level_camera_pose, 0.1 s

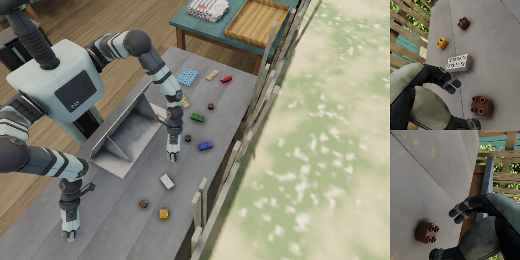R -467 893 100, -52 81 -26, 45 0 -89, 50, tips 13 8 104, 20 71 105, 6 70 105, -8 34 55. L -93 882 412, 0 100 0, 6 0 100, 50, tips 12 -8 104, 20 -71 105, 5 -71 105, -8 -34 55. Base. Camera 945, 1 86 52, 100 -1 0
R383723275448581474545500411050t500500500i500500500m500500500r500500500 L477720353500600500506500600050t500500500i500500500m500500500r500500500 B500500500

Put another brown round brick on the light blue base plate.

R382722274459589480545500411050t500501500i500501500m500500499
